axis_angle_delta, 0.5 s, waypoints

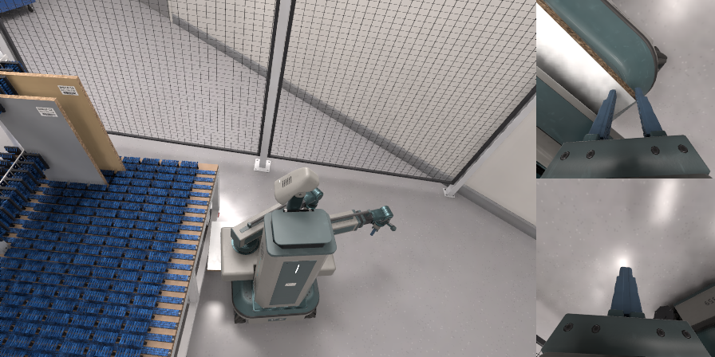R 140 -620 268, 1 -3 -100, -70 71 -3, 0. L 209 -189 284, -30 20 -93, 63 -69 -35, 34. Camera -801 306 2076, 60 -14 -79, -10 -99 10

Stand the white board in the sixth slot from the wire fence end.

right position: 0.0 0.0 0.0
left position: -1.7 -0.5 0.4; rotation: -0.07 0.88 -0.47 3.4; gripper: 3.0
